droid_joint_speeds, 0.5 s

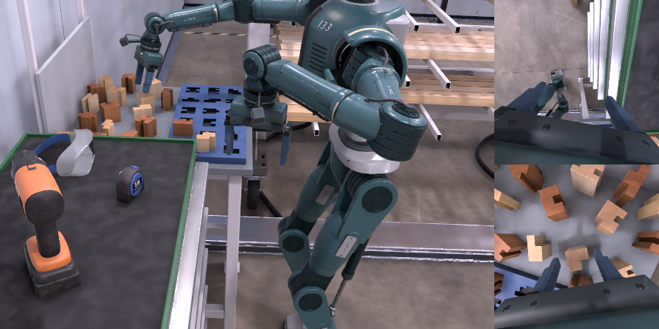R joints 78 44 -85 58 -92 68 -13, 623 -347 96, 23 12 -97, 45 -89 -1, 64. L joints 109 88 -96 133 -81 99 -64, 300 340 233, 0 0 -100, 94 -34 0, 110. Torso joints 461. Base. Camera 408 1358 825, -7 -85 -52, -100 6 4

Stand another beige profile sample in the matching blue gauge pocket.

[-0.03, -0.02, 0.00, -0.05, 0.00, -0.03, -0.03, 0.42, 0.00, 0.00, 0.00, 0.00, 0.00, 0.00, 0.00, 0.00, 0.000, 0.000, 0.000, 0.000]
